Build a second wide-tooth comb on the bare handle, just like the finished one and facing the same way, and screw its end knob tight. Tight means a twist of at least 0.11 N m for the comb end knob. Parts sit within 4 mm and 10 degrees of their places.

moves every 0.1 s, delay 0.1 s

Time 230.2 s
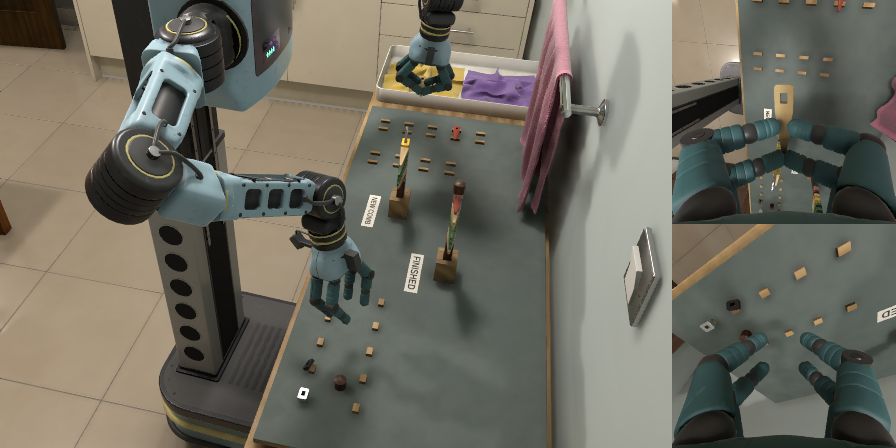C541 R510712440524596483563497577033t518475631i519524631m481525631r481475631e441622413 L552679561490600502598510482005t519510608i519489608m481494609r481507609e540622634

R474517471490490489500 L486496467
R475518476490491489500 L489498466
R478518485492493489500e489495502 L490500465m500501500r500497497
R481516493493496490500 L492500465
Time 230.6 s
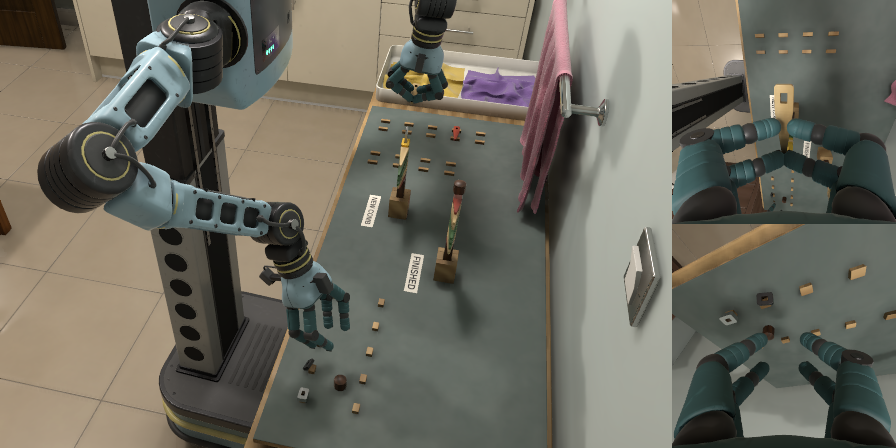C541 R502718430539589476553499585033t518475631i519524631m481525631r481475631e428621416 L546677550490599503596511475005t519510608i519489608m481494609r481507609e546622624

R484514499495498491500 L492500465
R488511502497499493500 L493500465
R492506502498499496500 L492502464
L492504464
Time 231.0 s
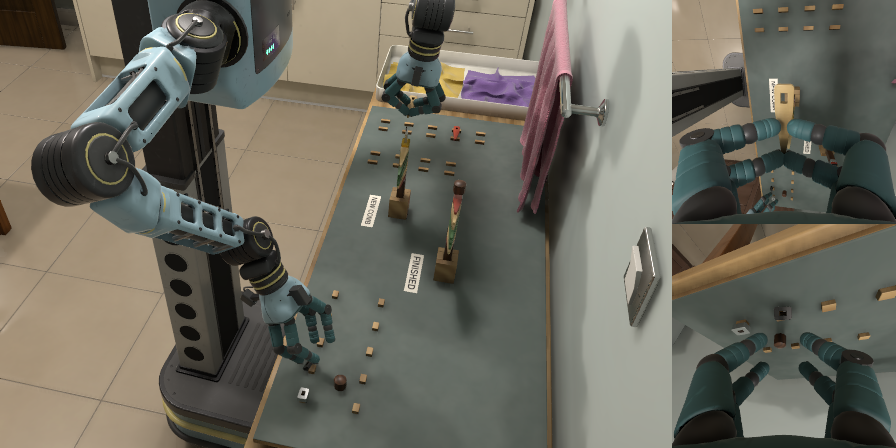C541 R497723428549582472550500587033t518475631i519524631m481525631r481475631e428620416 L544678537489599503596511475005t519510608i519489608m481493609r481506608e551623612

L493506470
R499500501 L495507479
L497508488
L497508493
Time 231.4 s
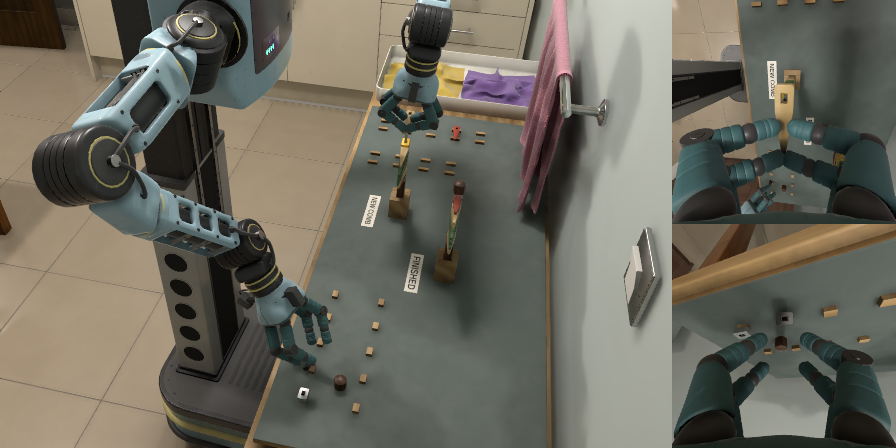C541 R496724428550582471550500587033t518475631i519524631m481525631r481475631e428620416 L541679526490599503596511475005t519510608i519489608m481493609r481506608e552625601

hold
L498503499
hold
hold
